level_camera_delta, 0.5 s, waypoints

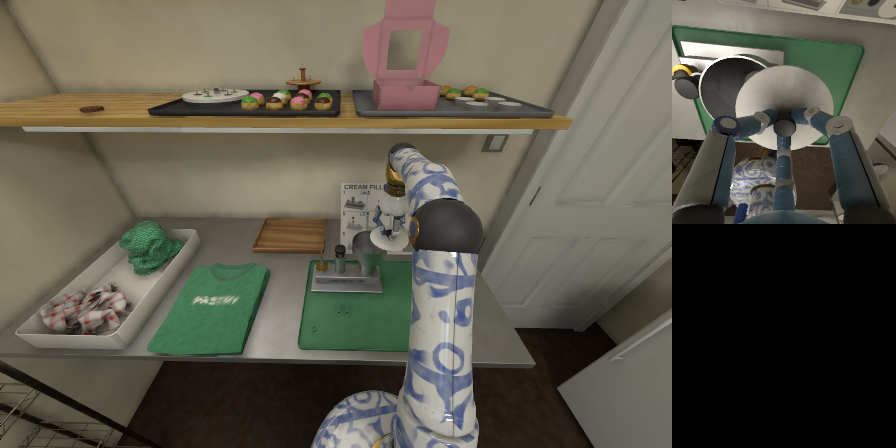R 172 479 591, 1 100 0, 90 0 -44, 19, tips 0 -17 146, 16 9 146, -15 9 146. Base. Camera 720, 0 60 80, 100 0 0

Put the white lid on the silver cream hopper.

R441506504500496501485t500520489i474484482m525486484 B500500500
